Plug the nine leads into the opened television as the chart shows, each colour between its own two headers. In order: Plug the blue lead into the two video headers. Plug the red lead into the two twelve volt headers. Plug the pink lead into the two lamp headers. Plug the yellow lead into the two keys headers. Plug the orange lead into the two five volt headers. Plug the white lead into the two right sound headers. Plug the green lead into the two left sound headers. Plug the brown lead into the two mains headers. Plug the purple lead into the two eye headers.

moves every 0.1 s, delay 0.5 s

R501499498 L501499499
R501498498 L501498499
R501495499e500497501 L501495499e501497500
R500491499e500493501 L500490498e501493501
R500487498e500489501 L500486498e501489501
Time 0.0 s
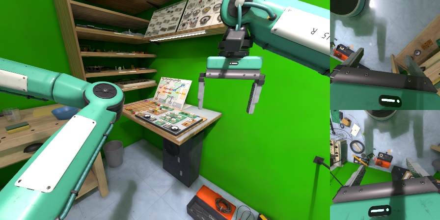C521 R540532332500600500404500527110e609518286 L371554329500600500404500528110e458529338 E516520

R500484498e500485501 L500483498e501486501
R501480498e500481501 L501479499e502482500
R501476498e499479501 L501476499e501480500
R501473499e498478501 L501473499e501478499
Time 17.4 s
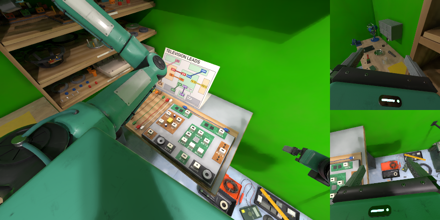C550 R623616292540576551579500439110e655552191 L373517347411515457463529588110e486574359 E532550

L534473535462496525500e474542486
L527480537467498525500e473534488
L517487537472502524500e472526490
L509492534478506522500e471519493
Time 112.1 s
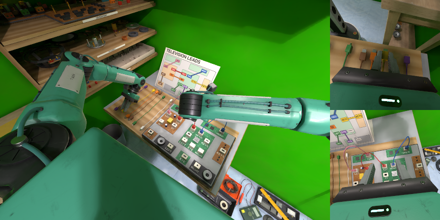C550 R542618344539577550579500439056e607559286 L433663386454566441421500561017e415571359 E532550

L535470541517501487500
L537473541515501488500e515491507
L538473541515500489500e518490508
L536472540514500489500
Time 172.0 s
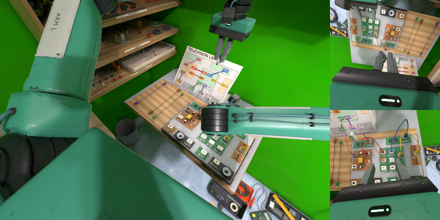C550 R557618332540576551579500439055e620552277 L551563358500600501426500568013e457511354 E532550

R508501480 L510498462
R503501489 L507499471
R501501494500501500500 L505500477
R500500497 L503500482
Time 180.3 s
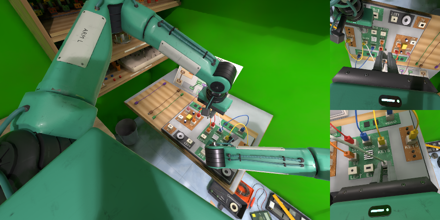C550 R573662323546574549573500432013e625579269 L549614338512599512427500568013e462523360 E532550

hold
R500499499500500500500
hold
hold
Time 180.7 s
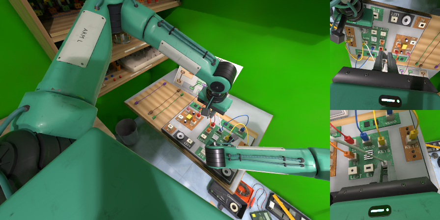C550 R573662323546574549573500432013e625579269 L549614338512599513427500568013e462523360 E532550

hold
R500499499500500500517
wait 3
R498496497
R493490493
R491481490
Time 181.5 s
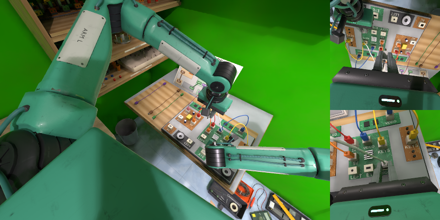C550 R573662323546574549573500432027e625579269 L549614338512599513427500568013e462523360 E532550

R493471492499500500500
R500463493499500501504 L501501496501500499500
R515458491 L504506490503500498500
R530458487500500500505 L508512482505500496500
R543464482499500500500 L512518473507500493500
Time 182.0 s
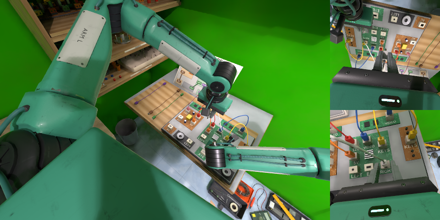C550 R571660321546574549573500432030e625579269 L549614338512599513427500568013e462523360 E532550

R551470478499500501505 L513523467509500491500
R554475476e537470438 L514526465510500491500
R553476476500500501505 L514526465510500491500
R552476478499500500500 L514525465510500490500
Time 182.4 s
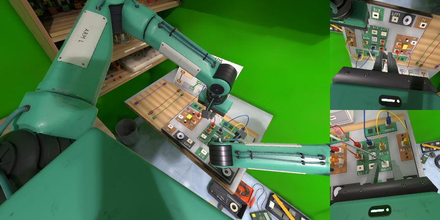C550 R573645318545575549573500432034e630570266 L549615336513598514427500568013e464523359 E532550

R551476479499500500505 L514526467509500490500e548528486
R548477481 L513528470509500491500
R541480483 L510529475508500493500
R530485487499500500500 L506529482506500494500
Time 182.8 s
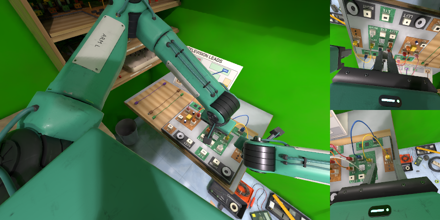C550 R593632310544576548573500432044e645556245 L555625324524593526427500568013e477527358 E532550

R517490492 L503528491504500495500e519529491
R506495498 L499530497503500497500e513525494
R500498500500500500504 L498527500502500498500e509522495
L499520500
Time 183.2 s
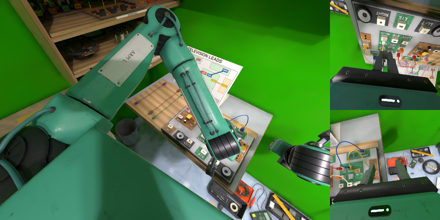C550 R615622301544576548574500432054e654548215 L561637310536585539427500568013e498539353 E532550

R499499499500500500497 L499513499501500499500
L499508500
L499504500
L499501500
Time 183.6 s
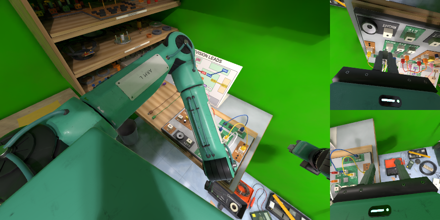C550 R624618298543577547574500433054e655547203 L563650306542579545427500568013e507552348 E532550

R498499500
hold
hold
hold
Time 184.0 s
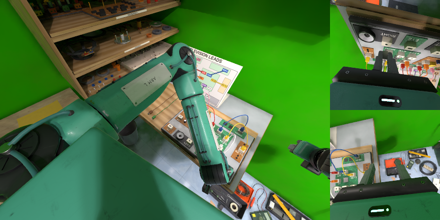C550 R624618298543577547574500433055e655547202 L563657305543578546426500568013e509558347 E532550

hold
hold
hold
R498499500 L498499500
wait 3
L499500500
L498502500
L498504499
L498505499
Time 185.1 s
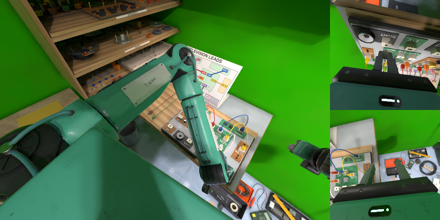C550 R624618298543577547574500433055e655547202 L563657306543578546426500568013e509559347 E532550

L498506499
L498506499
L498505499
L498505499
L498506499e497508502
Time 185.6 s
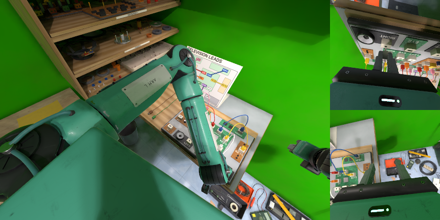C550 R624618298543577547574500433055e655547202 L563658306543578546427500568013e509560347 E532550

L498508499e496512502
L498509499e495512503
L498508499e496510502
L499499500e500499499
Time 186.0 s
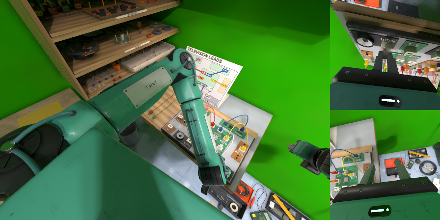C550 R624618298543577547574500433055e655547202 L563661305543577547426500568013e509562347 E532550

R499500500 L499499500499500501500e500495501
Le500499500
hold
hold
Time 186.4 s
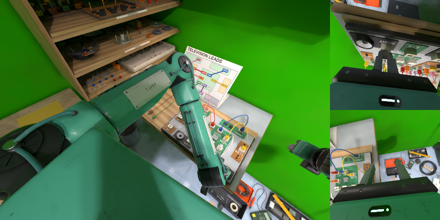C550 R624618298543577547574500433055e655547203 L563662305544577547426500568013e509566348 E532550

hold
L498501499
L498502500
hold
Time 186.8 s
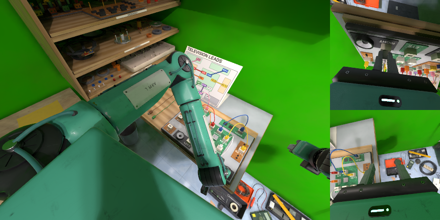C550 R624618298543577547574500433055e655547202 L563662305543577547426500568013e508565348 E532550

hold
L499499500500500500500
hold
hold
hold
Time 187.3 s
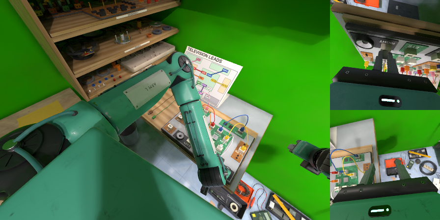C550 R624618298543577547574500433055e655547202 L563662305543577547426500568013e508565348 E532550

L499499500500500500517
hold
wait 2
L497497498
L494491495
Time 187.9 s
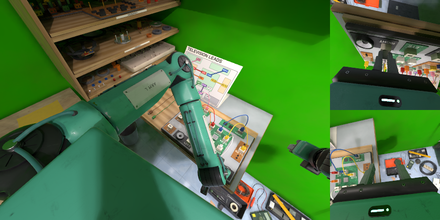C550 R624618298543577547574500433055e655547202 L563662305543577547426500568013e508565348 E532550

L488487498498500502500
L478489508494500505500e479480516
L469495521490500509503e464476524
L462501532487500512500e443485532
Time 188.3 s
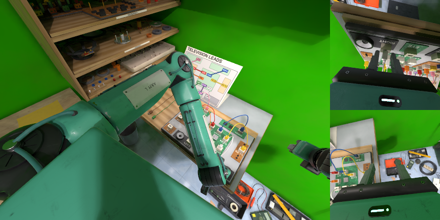C550 R624618298543577547574500433055e655547202 L563662305543577547426500568030e508565348 E532550

L458504540484500514500e424495535
L455504544483500515495e416500530
L454503544483500515494e420500521
L454504543483500515500e429503512
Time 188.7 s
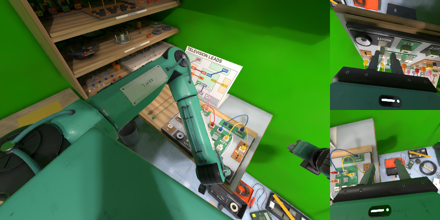C550 R624618298543577547574500433055e655547203 L560658305541579545426500568030e504561351 E532550

L454503542484500516500e440501506
L454502542484500516500
L455500543483500516500
L455501542483500515503
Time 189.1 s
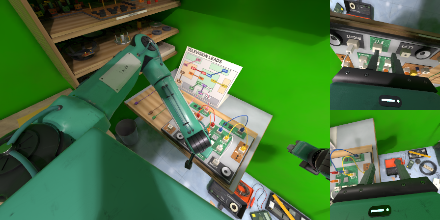C550 R624619298543577547574500433055e655547202 L541660322523594524426500568027e474557364 E532550

L456500542484501515497
L456500541484501516500e493506500
Re500501501 L457499541483500516496e498513500
L458499541483500516500e502522500
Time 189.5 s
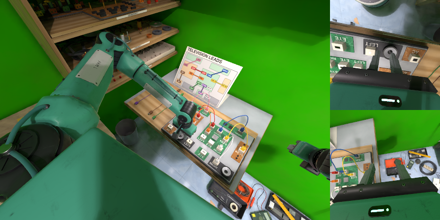C550 R624619298543577547574500433055e655547202 L522661341500600500426500567027e447557367 E532550

L458502539483501517500
L461507534482501518500
L471510526483501517500
L485512511487501513500
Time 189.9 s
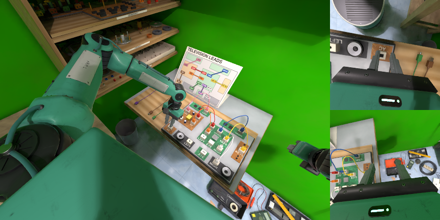C550 R625618298543577547574500433055e656547202 L503661359478594475426501567024e438557366 E532550

L495510500492501509503
L498507497496501506500
L499504497498501503497
hold
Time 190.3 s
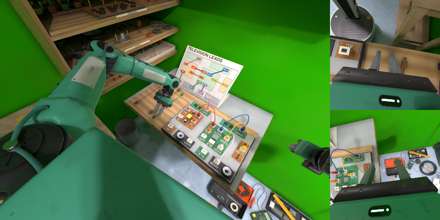C550 R625617298543577547574500433055e655546201 L485661376458577452426501567023e441566366 E532550

hold
hold
hold
hold
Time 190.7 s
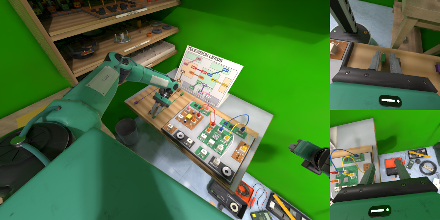C550 R624617297543577547574500433055e655546201 L481666379448562441426501567026e451575365 E532550

hold
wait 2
L500500499
hold
hold
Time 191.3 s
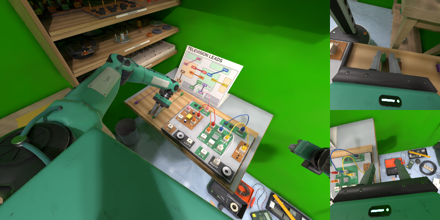C550 R624617297543577547574500433055e655546201 L481666379447561441426501568022e452576365 E532550

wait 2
L499501498501498500500
L499503497
L499504498501499500500
L499505499
L499505499
L499504499
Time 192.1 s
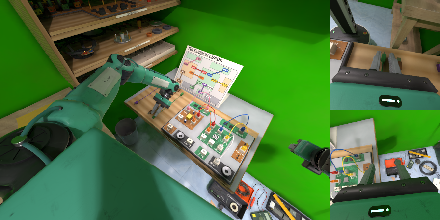C550 R624617297543577547574500433055e655546201 L481666379447561441426501568022e452576365 E532550

L500504499
L499505499
L499505499
L499504499
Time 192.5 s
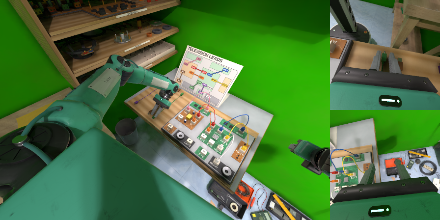C550 R624617297543577547574500433055e655546201 L481669378448562441425500566022e452577365 E532550

L500502499
L499499499
hold
hold
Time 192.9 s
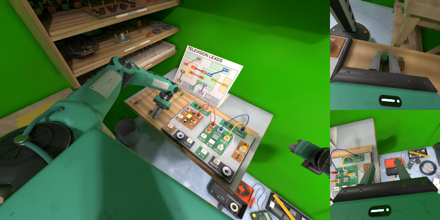C550 R624617297543577547574500433055e655546201 L481671378448562441425500566022e453579364 E532550

hold
hold
hold
L499499499500500500478
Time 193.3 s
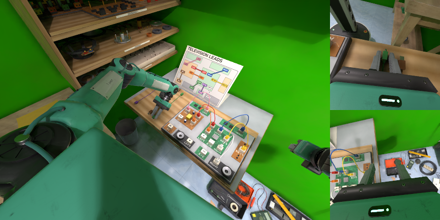C550 R624617298543577547574500433055e655546202 L481672378448561441425500566022e453580364 E532550

hold
hold
hold
hold
hold
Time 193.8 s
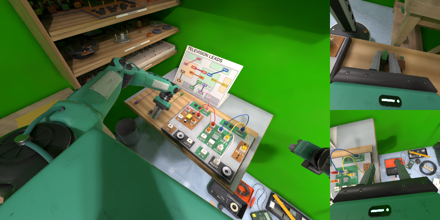C550 R624617297543577547574500433055e655546202 L481672378448562441425500566022e453579364 E532550

L500493499
L501486499501500500500
L501479500502500498500
L501475500504500496500
L505469506508500493500
L512464514512500489500e481466503
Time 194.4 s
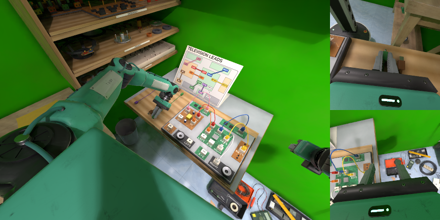C550 R624617297543577547574500433055e655546201 L481672378448561441425500566013e453579364 E532550

L522461523515501485500
L530461530518501483500
L535464534518500483500
L537467537517500485500e503482500
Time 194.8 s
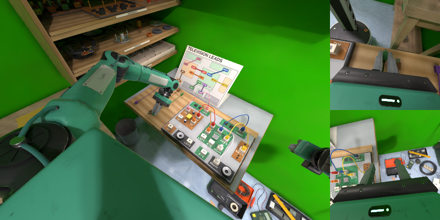C550 R624617297543577547574500433055e655546201 L482664378449565443425500566013e448573365 E532550

L538471538516501486500e511486501
L538474538514501487500e516489501
L538476539514501487500e520493502
L537474540513500488500e520493500
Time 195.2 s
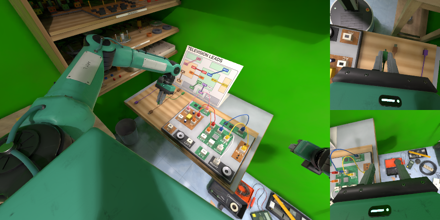C550 R624617298543577547574500433055e655546202 L493646390467587463426500567013e439559366 E532550

L530474532511500490500
L522473523509500493500
L513472514506501495500
L506470508
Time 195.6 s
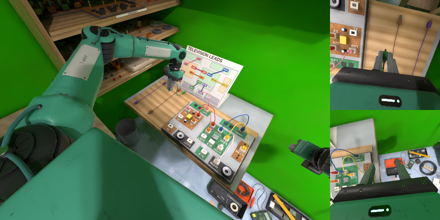C550 R624617298543577547574500433055e655546201 L509634407486598484426500568013e442552366 E532550

L501470503501500499500
L501469500e504486498
L500466495
R498499500 L502461488
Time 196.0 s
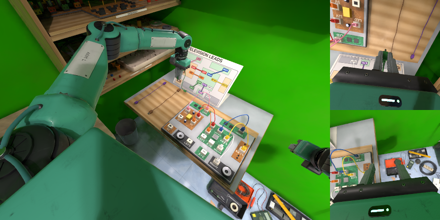C550 R624617297543577547574500433055e655546201 L521623420498600499426500568013e448549366 E532550

R489499503 L503451480
R478500508 L504444474e497472494
R465500514 L505440469e497469492
R456500518 L507440464e498470491
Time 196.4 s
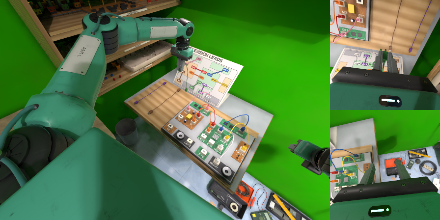C550 R624617297543577547574500433055e655546201 L523610421500600500427500568013e448543365 E532550

R448500522 L508444457
R445500524 L510451451
R442501523 L512463446
R441501522e467504570 L514475441e503482493
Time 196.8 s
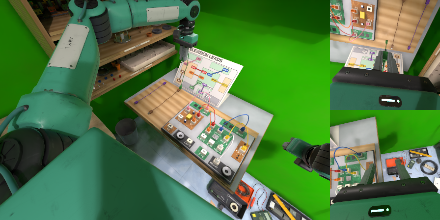C550 R618617300543577547574500433055e655546207 L524589413500600501427500568013e444533364 E532550

R442501522501500500500e462504566 L515488438e505485494
R443500523 L516496436e507489495
R443500522 L515499436e510491496
R444501521500500500500 L514499438e512490496
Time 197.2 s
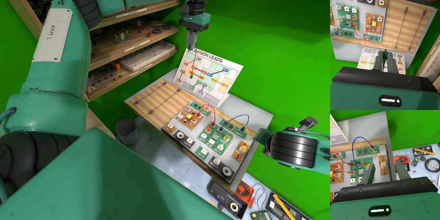C550 R596618310543577547574500433055e649545235 L529566394500600501427500568013e442521359 E532550

R447500520 L512499442e514490496
R453499518 L511499446e514491496
R468499513 L510499453e515492496
R481499508 L510500458e515493496
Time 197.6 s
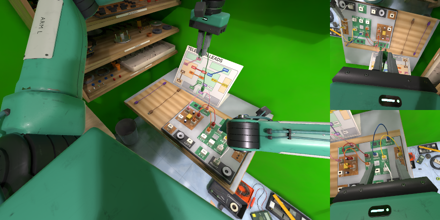C550 R571618320543577547574500432055e633547263 L535562368500600501427499568013e443514356 E532550

R491499503 L510501465e514494496
R495499500 L508500471
R498499500 L505500478
L503499485
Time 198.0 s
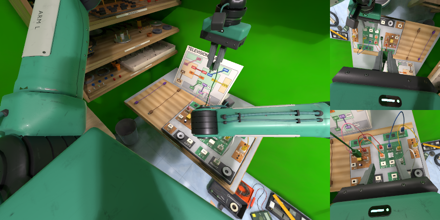C550 R550619328544577547573500432055e614550281 L540561344500600501427500568013e447509354 E532550

L502499492
L501500496
L500500498
hold
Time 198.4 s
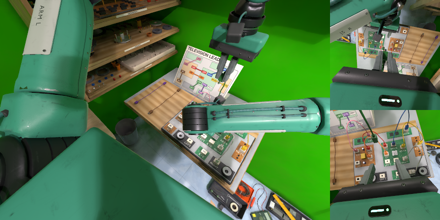C550 R545618330543577547574500432055e609551285 L543562331500600500427500568013e453506352 E532550

hold
hold
R501499498
R502499497 L501499498
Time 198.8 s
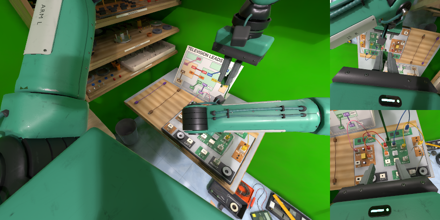C550 R546618330543577547574500432055e609551285 L544562328500600500427500568013e455505351 E532550

hold
hold
L500499498
hold
